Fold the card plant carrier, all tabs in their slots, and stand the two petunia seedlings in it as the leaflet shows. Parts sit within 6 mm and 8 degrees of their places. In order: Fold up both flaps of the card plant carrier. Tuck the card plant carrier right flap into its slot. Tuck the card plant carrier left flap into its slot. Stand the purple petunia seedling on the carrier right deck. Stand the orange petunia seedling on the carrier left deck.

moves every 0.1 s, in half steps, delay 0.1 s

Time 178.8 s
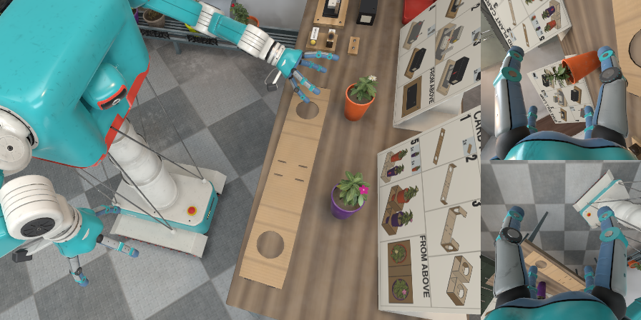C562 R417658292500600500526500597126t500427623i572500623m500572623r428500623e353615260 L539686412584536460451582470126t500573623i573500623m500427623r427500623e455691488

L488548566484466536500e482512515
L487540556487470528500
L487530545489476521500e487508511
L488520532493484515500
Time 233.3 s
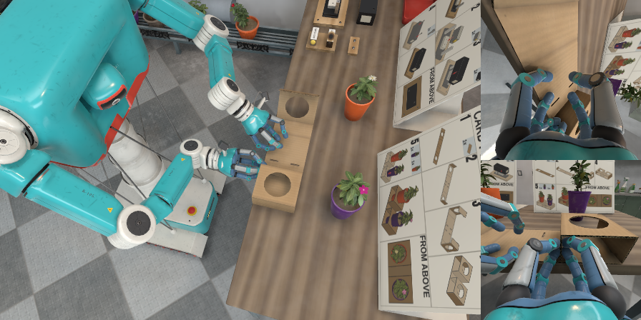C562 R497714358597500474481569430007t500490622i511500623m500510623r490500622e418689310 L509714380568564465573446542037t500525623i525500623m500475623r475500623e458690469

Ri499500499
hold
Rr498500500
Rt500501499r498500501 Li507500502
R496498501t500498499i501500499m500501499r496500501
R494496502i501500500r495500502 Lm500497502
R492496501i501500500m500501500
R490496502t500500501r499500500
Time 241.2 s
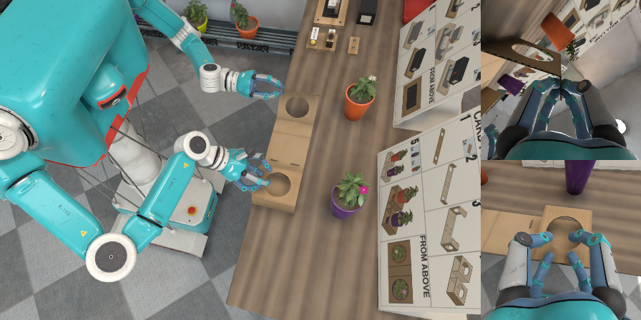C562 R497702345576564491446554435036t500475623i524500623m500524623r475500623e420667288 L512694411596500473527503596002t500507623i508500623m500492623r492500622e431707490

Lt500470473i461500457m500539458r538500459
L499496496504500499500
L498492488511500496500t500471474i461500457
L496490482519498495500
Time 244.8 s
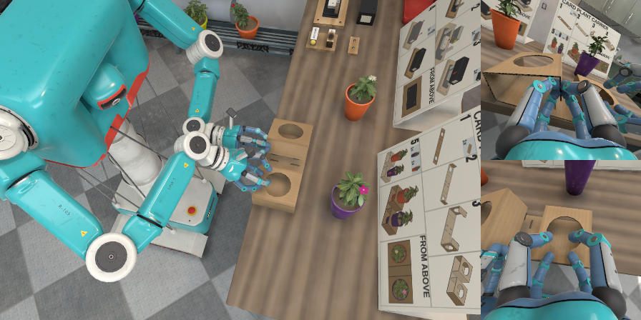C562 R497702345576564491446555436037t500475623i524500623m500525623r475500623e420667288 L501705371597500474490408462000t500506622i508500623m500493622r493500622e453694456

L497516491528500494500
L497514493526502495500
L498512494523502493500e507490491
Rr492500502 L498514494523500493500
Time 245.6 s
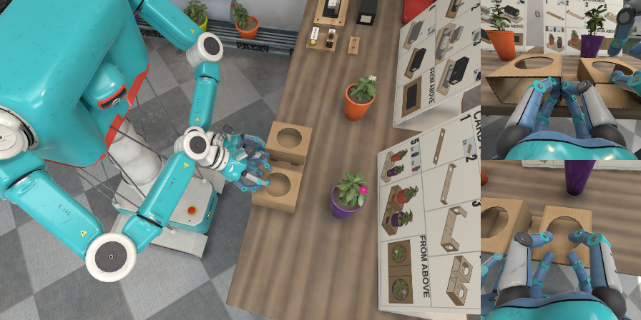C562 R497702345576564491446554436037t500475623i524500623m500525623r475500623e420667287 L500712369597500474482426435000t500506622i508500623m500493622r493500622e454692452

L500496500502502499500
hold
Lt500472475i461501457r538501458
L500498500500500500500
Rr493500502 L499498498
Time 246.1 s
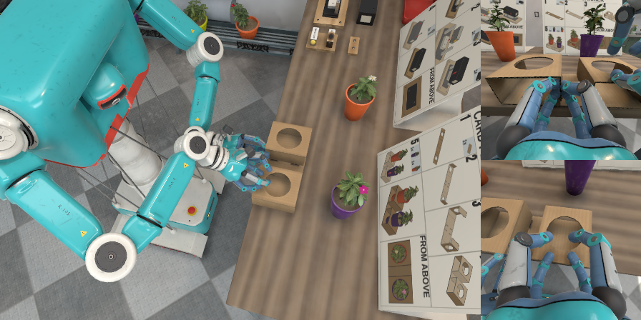C562 R497702345576564491446555436037t500475623i524500623m500525623r475500623e420667287 L500712369596500474482427434000t500506622i508500623m500493622r493500622e454692452

hold
L499500498
Rm500503501 L499502498504500499500
Rm500503502 L499504498507500497500
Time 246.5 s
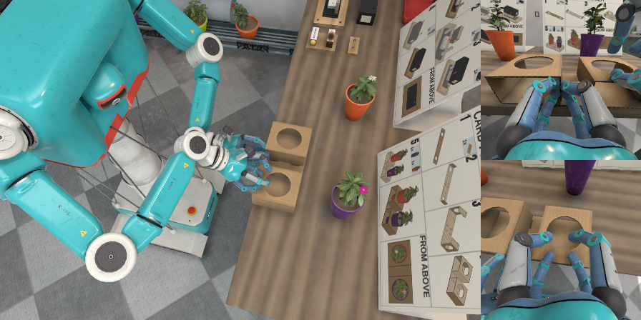C562 R497702345576564491446555436037t500475623i524500623m500525623r475500623e420667287 L500713369597500474482427434000t500506622i508500623m500493622r493500622e454692452

L499502498507502497500
L499502498506502500500
L499502498504500500500
L499502498504500499500
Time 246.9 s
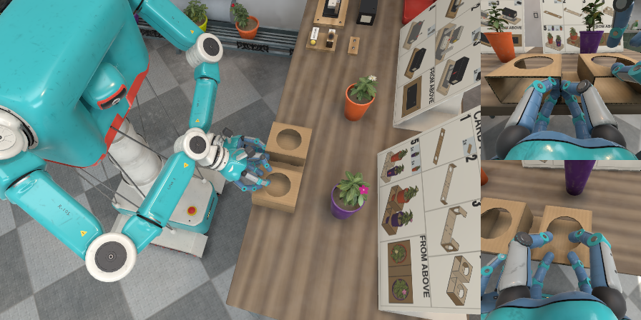C562 R497702345576564490446554436036t500475623i524500623m500525624r475500623e420667287 L500714368597500474481430431000t500506622i508500623m500493622r493500622e454692451

L499506498
Rr494500502 L499508498
Rm500504500 L497512499
L497514499
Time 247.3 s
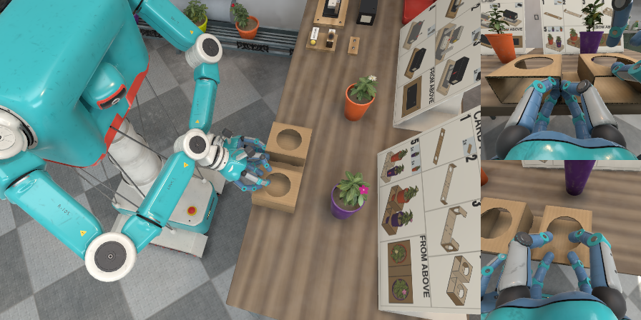C562 R497702345576564490446554436036t500475623i524500623m500525624r475500624e420667287 L500714368597498474480431431000t500506622i508500623m500493622r493500622e454692451

L499516498
L499518498
Lt500471474r537500460
hold
Rr494500501
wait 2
L499514498502500506500
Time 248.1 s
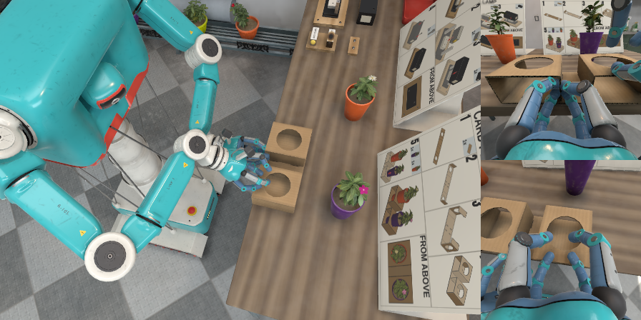C562 R497702345576564490446555435037t500475623i524500623m500525623r475500623e420667288 L500714368597498474480431431000t500506622i508500623m500493622r493500622e453692450

L499510498
L499508496501502504500
Rm500503501 L499504496
L499500496
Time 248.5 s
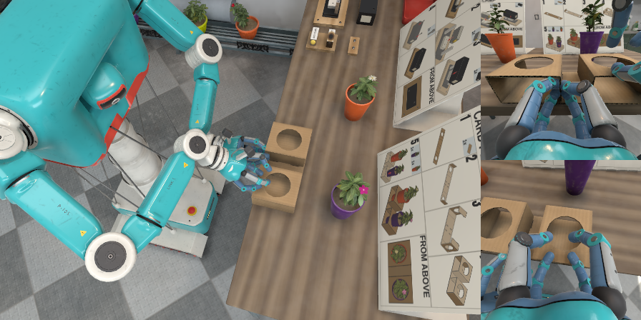C562 R497702345576564490446554435037t500475623i524500623m500525623r475500623e420667287 L500714368597499474480430431000t500506622i508500623m500493622r493500622e454692451

L499498496
L499496496
L499494496
hold
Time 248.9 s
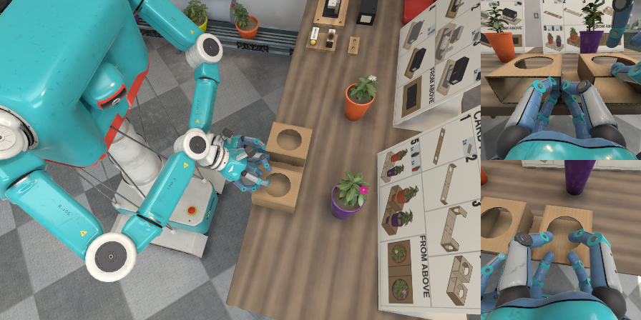C562 R497702345576564490446554435037t500475623i524500623m500525623r475500623e420667287 L500714368597500474481430431000t500506622i508500623m500493622r493500622e454692451

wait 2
L497498499
L498502501
L498504501
L498506501
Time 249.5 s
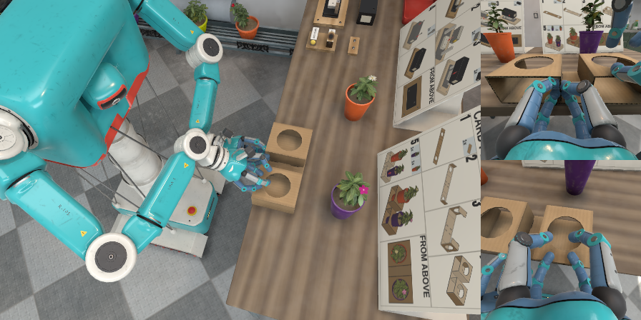C562 R497702345576564490446554435036t500475623i524500623m500525623r475500623e420667287 L500714368596500474481430431000t500506622i508500623m500493622r493500622e454692451

L498504501
L498502501
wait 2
Rm500504502 L498502501501500502500t500484489i475500482m500524482r523500483
Lt500500501i499500500m500501500r501500500
Lt500501500i501500500m500499500r499500500
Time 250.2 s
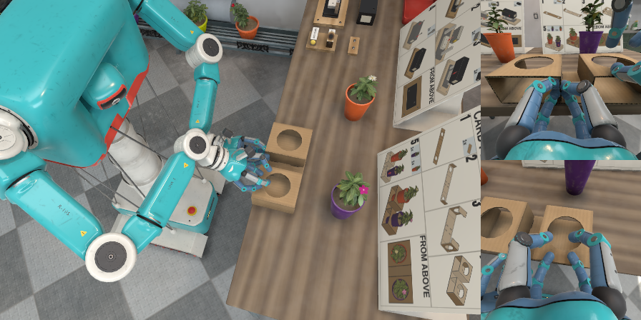C562 R497702345576564490446554435036t500475623i524500623m500525623r475500623e420667287 L500714368596499474481430431000t500506622i508500623m500493622r493500622e454692451

Lt500502500i502500500m500498500r498500500
Lt500500499
Lt500500499
Li499500499
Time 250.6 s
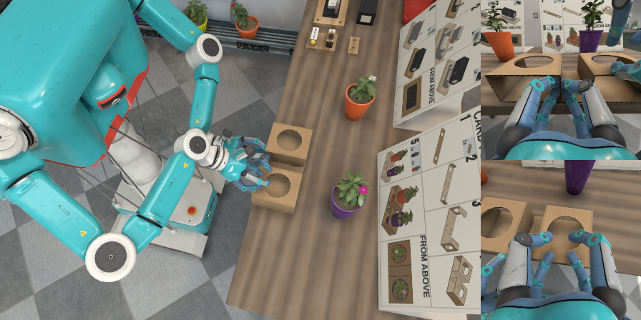C562 R497702345576564490446554435036t500475623i524500623m500524623r475500623e420667287 L500714368596500473481430431006t500509623i511500624m500490623r490500622e454692451

Lt500499499m500501499
hold
Rm500505501 Li498500499
Lt500498499
L498498501t500501498i500500498m500499499r497500499
L494498502
L491498503t500501499i501500499m500498499r497500500
L486496503
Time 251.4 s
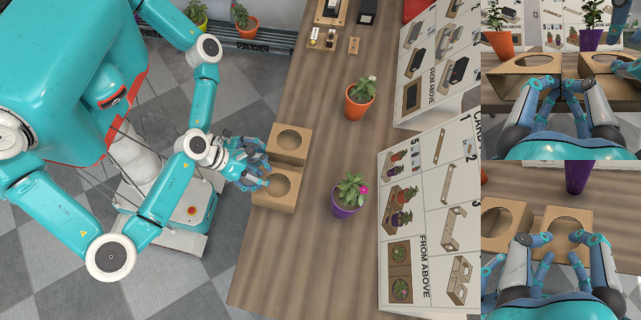C562 R497702345576564491446554435036t500475623i524500623m500525623r475500623e420667287 L499715368596500474481430431008t500510621i512500622m500489622r488500621e454692451

L486496503t500503502r498500501
L484494504t500497499i492500496m500508497r507500497
L485494506t500491495i484500491m500517491r516500491
L485496506t500500501i499500500m500500501r501500500
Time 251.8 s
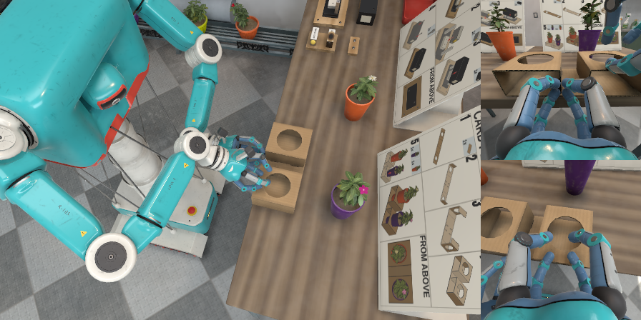C562 R497702345576564491446554435036t500475623i524500623m500525623r475500623e420667287 L496714369596500473481430431005t500510621i508500620m500491620r490500621e453693452

L488498502t500505503i507500504m500494504r494500504
L494498502m500494503
hold
hold
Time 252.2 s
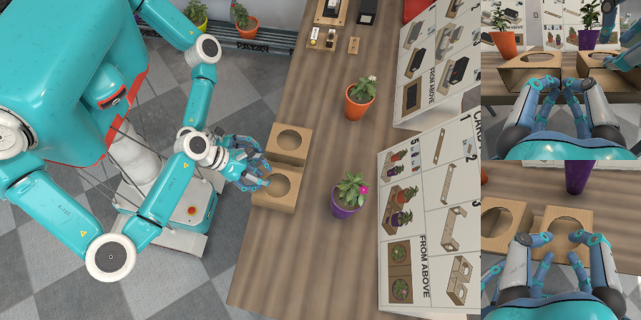C562 R497702345576564491446554435036t500475623i524500623m500525623r475500623e420667287 L494714370596500474481430431011t500513623i512500623m500488623r487500623e452693453

hold
R498498501m500506501 L496494506501502502500
R496492501 L492492514500504504500
R490488502498500494500m500505501 L495488521500504504500
R482486504498500488500 L499482526500506506500
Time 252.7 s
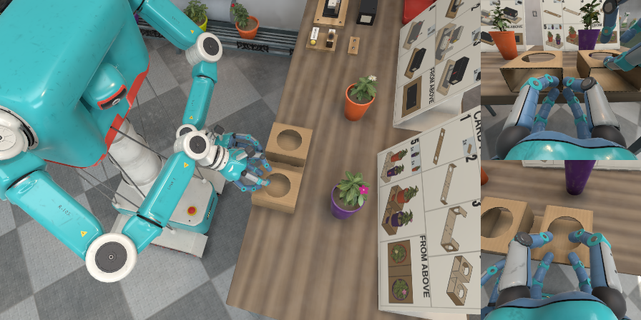C562 R497701345576564491446554435039t500475623i524500623m500527624r473500624e420667287 L493714371596502472481430431013t500513623i513500623m500487623r487500623e453693455

R474490505498500484500m500498499r502500499 L502476529500508506500
R470496507498500477500m500496499r505500499 L506476532500510506500
R468504506497502474500m500496499r505500499 L507480530500510506500
R468508506498502471500 L507482525502510506500
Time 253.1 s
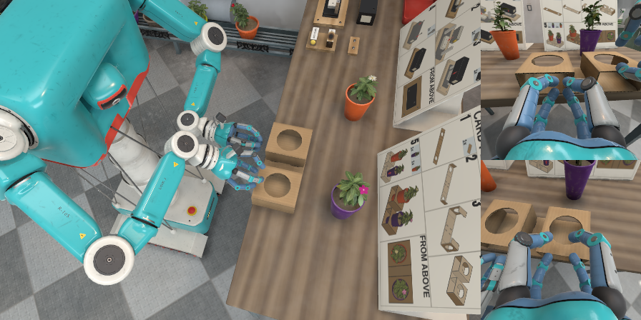C562 R492700346583554490453559434040t500475623i524500623m500528623r472500624e417670286 L494710377594506467481429432013t500513623i514500623m500487623r487500623e457691464

R472512506497500469500 L507484519501508504500
R476518505497500469500m500499500 L505488513501504504500
R482520503497500469500 L503492509501502502500
R490522502495500470500 L502494506500502500500
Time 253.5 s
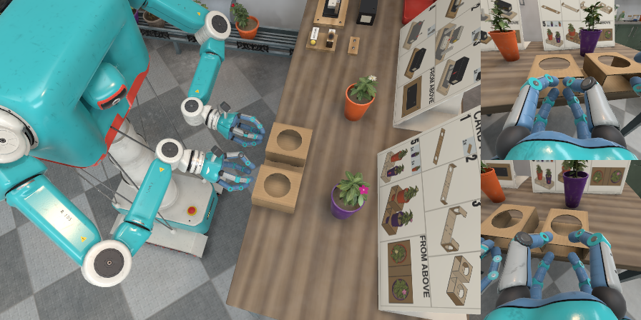C562 R487703347593535488467567433037t500475623i524500623m500525623r475500623e412678286 L496708381592510462479430432013t500513623i514500623m500487623r487500623e460688472

R499520503495500470500
R504516500497500474500
R502506499498500484500
hold
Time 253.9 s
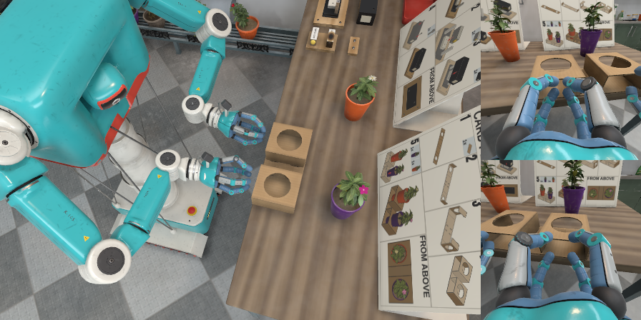C562 R486707347598513487481570431037t500475623i524500623m500525623r475500623e408684289 L496707382591511461479430432013t500513623i514500623m500487623r487500623e461687473

hold
hold
R500496500t500504500i495500500m500495500r506500500 L500496500t500495500i495500500m500505500r505500500
R503496501
Rt500505500m500495500r506500500 L502496499t500497499i495500498m500505498r506500498
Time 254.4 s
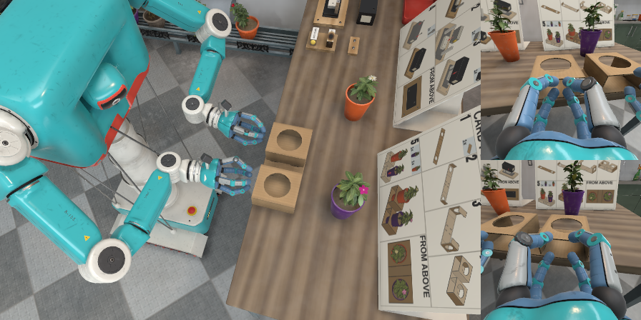C562 R486707347599511487483570431035t500476623i524500623m500524623r476500624e407685289 L496707382591511461479430432011t500512623i513500623m500488623r487500624e461687473

R504496499t500505500i495500500m500495500r506500499 L506498500t500487492i480500488m500519488r520500487
R507496495t500504500i495500500m500495500r506500499 L507498497t500495497i492500496m500508496r509500495
R511498494t500505500i495500500m500495500r506500500 L509496497t500489494i483500490m500516490r517500489
R511498496t500505500i495500500m500495500 L509496497t500482488i475500480m500525481r526500480
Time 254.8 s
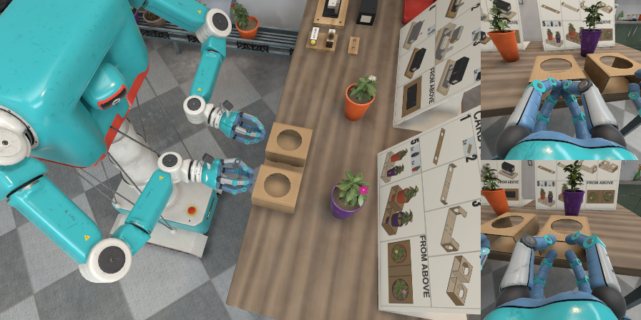C562 R488707347599511487483570431023t500482623i518500623m500518623r483500623e408685289 L498708382591511461479430432000t500507621i507500621m500493621r494500622e461687473

R510496498t500505500i495500500m500495500r505500500 L510496498i474500479m500526479r527500479
R510496498t500505500i495500500m500495500r506500500 L510496498t500484489i476500482m500524482r524500482
R512496498t500505500i495500500m500494500 L512494498t500485490i478500484m500522484r522500484
R512496498t500501500i498500499m500498499r502500499 L511496496t500486491i479500485m500521485r521500485
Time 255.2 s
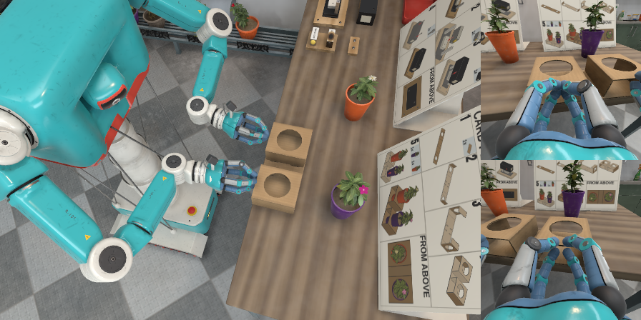C562 R490708346599511487483570431012t500488623i512500623m500513623r489500623e409684289 L500708381591510461479429432000t500506621i506500621m500494621r494500621e462686472

R512498498t500509495i486500492m500486492r514500492 L511498496t500487491i480500486m500520486r520500486
R512498498t500517490i475500483m500475483r525500483 L512498498t500487492i481500487m500519487r519500487
R511496496t500515491i479500486m500478486r522500485 L512498498t500488492i482500487m500518487
R509496497i478500485m500479485r522500484 L510496498i482500488m500518488r518500487
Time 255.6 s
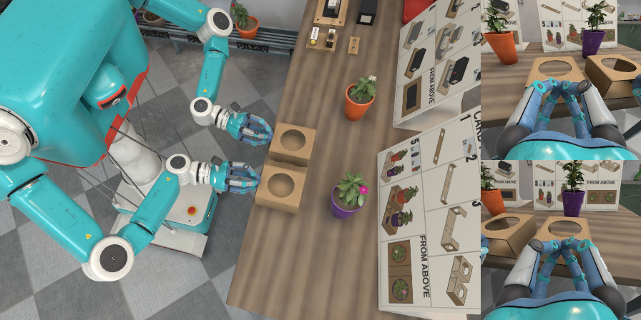C562 R493708346599511487483570431000t500494621i508500622m500507621r493500622e410683290 L503708380591510461479430432000t500506621i506500621m500494621r494500621e462686471

R509496497t500513491i477500484m500478484r523500483 L509494497t500488493m500517489r518500488
R506496500t500514491i476500483m500477483r524500482 L508496499t500489493i483500489
R504496500t500514490i475500482m500476482r525500481
Rt500513491m500477483r524500482 L500496500t500489493i484500489m500516489r517500489
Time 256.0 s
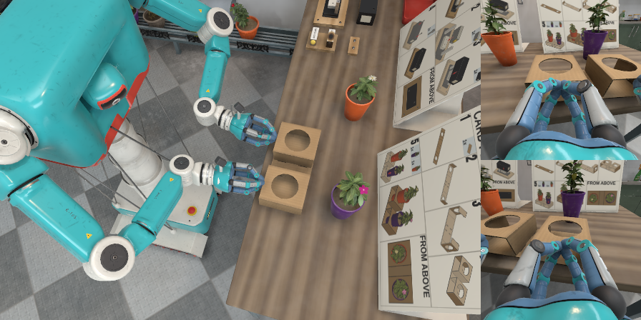C562 R495708345599511487483570431000t500495621i508500622m500507622r494500622e410683290 L505708380591511461479430432000t500506622i506500621m500494621r494500622e463685471

Ri476500484m500478484r523500483 Lt500490494i484500490m500516490r516500490
Rt500512492i477500484 Li485500490m500515490
Rt500511492i478500484m500479485r522500484 Lm500515491
Ri478500485 Li486500491r515500490
Rt500511493m500480486r521500485 Lt500491494m500514491
Lt500491495r514500491
Rm500479485r522500484 Lt500502501i502500501m500498501r498500501
Rr521500485 L498494501
Rm500480486 Lt500501501i501500501m500499501
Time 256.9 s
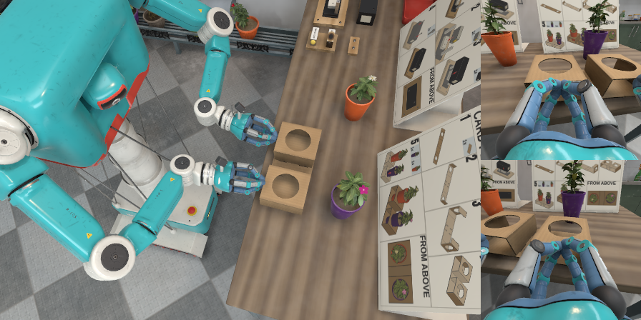C562 R496708345599511487483570431000t500495621i508500622m500507622r494500622e411683290 L505708379591510461479430432000t500507622i507500622m500493622r493500622e463685471

Rt500511493i479500486
Rt500510493m500481487r520500486
Rt500504497i486500491m500487492r514500491 Lt500508500i508500500m500491500r491500500
R496496501t500477507i515500505m500516505r484500505 L496496501t500517500i517500500m500483500r483500500
R492496501t500448507i552500505m500553505r447500505 L492496501t500524500i524500500m500476500r476500500
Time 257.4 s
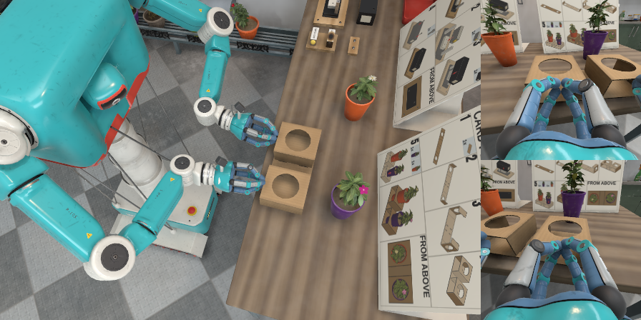C562 R496708345599511487483570431000t500493621i508500622m500507622r493500622e411683290 L505707380591510461479430432011t500513623i512500623m500488623r488500623e463685471

R488494502t500442503i564500501m500565501r435500501 L488494502t500526499i528500500m500472500r473500500
R486488503t500457496i551500496r449500496 L486488503t500527499i529500500m500471500r471500500
R484482504t500477494 L486482507t500527500i529500500m500471500r471500500
R484472502 L487472511t500527500i529500500m500471500r471500500
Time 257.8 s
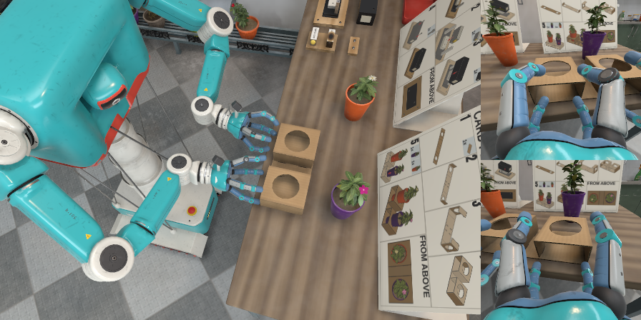C562 R493706346599511487483570431120t500433626i567500626m500567625r433500626e410683290 L503706380591511461479430432075t500545623i543500624m500457624r457500624e463685471

R488460502t500496498 L488462515t500523499i525500499m500475499r475500499
R492448501 L496450518t500514499r484500499
R495444498 L504444522m500493499
R500446494 L510444528
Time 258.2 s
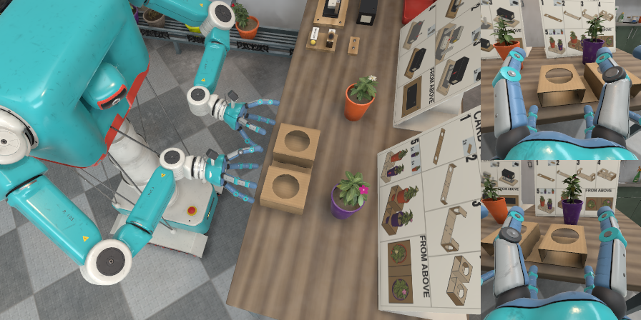C562 R491698346599511487483570431126t500427623i573500623m500572623r428500624e410681287 L502698384591510461479430432126t500572623i572500623m500428623r428500623e464683475

R505450492 L514448533
R514456491500498500500 L523454538
R521464488499496498500 L534464541500498500500
R530474484499494498500 L546476543500496500500
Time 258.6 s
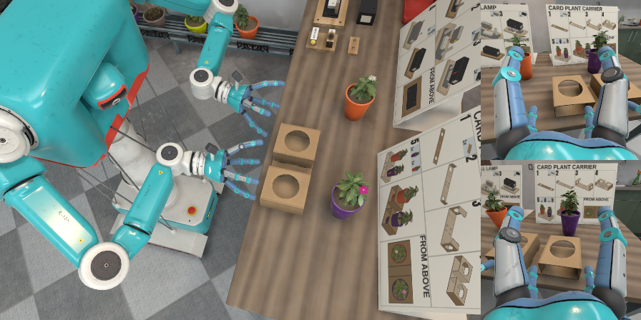C562 R493689344599511488484570431126t500427623i573500623m500573623r428500623e412675284 L506688391591511461479430432126t500573623i573500623m500427623r427500623e467676482

R540482481500492500500 L557484545500494500500
R548488480 L566492546
R557494476500498500500 L574494543
R561496475500496500500 L579498541500498500500
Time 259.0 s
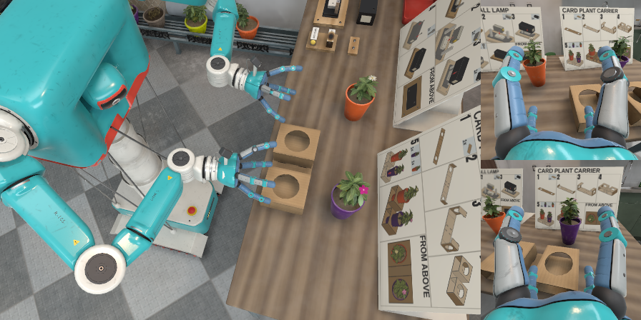C562 R503686339599510492487570430126t500427623i573500623m500573623r428500623e413670282 L520686401593511464481430431126t500573623i573500623m500427623r427500623e469670491

R563498474500492500500 L582500538500496500500
R563500474500492500500 L580502532500494500500
R564500476500494500500 L577502523
R563500479 L569502515
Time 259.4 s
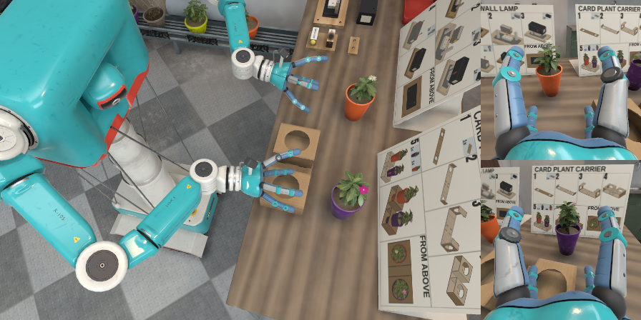C562 R517686334599511497490570429126t500427623i573500623m500573623r428500623e416666283 L538686408594511467484430431126t500573623i573500623m500427623r427500623e469666495

R560500478500498500500 L564502510
R557500481 L555502505
R558502483 L549500499
R546500487 L535502496
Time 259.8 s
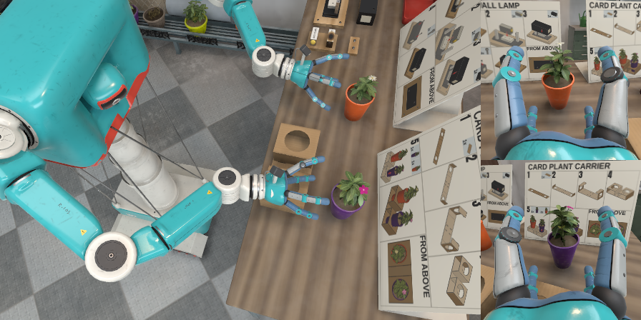C562 R531687329599511498491570429126t500427623i573500623m500573623r428500623e421665287 L552688409594511467484430431126t500573623i573500623m500427623r427500623e471664491

R519500495 L515500499
hold
R496496501
hold
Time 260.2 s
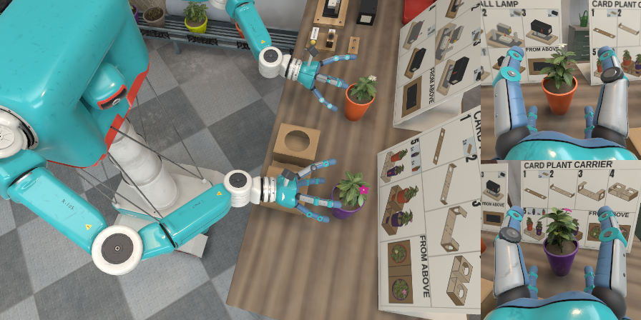C562 R535688328599511498491570429126t500427623i573500623m500573623r428500623e424665290 L555688409594511467484430431126t500573623i573500623m500427623r427500623e472664489

R502498499 L502498499
R508498499 L506498498
R513498500 L512498498
R517498500 L518498496
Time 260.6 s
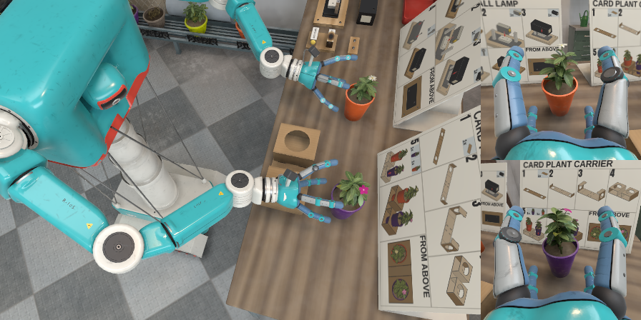C562 R537688328599511498491570429126t500427623i573500623m500573623r428500623e424665291 L556688409594511467484430431126t500573623i573500623m500427623r427500623e472664488

R519500499 L523498493
R522500501 L522498492
R523500500 L522498492
R523500500 L522498492
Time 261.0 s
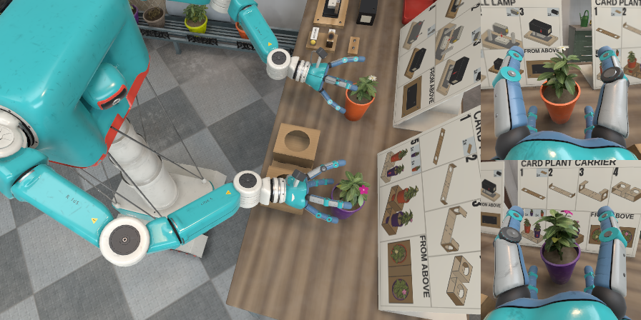C562 R542689327599511498491570429126t500427623i573500623m500573623r428500623e427665294 L562689407594511467484430431126t500573623i573500623m500427623r427500623e473664484

R522500501 L521498494
R522500501 L519500495
R519500499 L518500496
R515500501 L516500496
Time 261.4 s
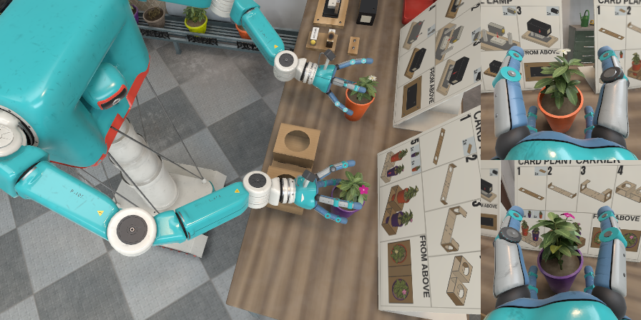C562 R547689327599511498491570429126t500427623i573500623m500573623r428500623e429665299 L567689406594511467484430431126t500573623i573500623m500427623r427500623e474664479

R509498501 L509498497
R503498501
hold
hold
